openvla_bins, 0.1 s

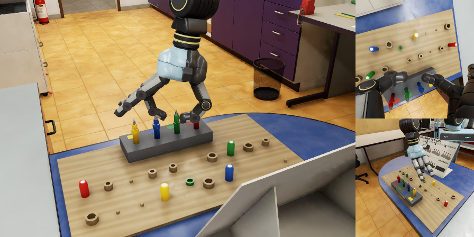R -12 2 838, -17 92 36, -98 -14 -10, 30, tips 0 -28 158, 30 124 157, 0 25 160, -30 122 160. Camera 566, -3 -87 -49

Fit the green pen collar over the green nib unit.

132 131 124 130 117 121 50 128 128 128 128 128 128 128 128 128 128 128 128
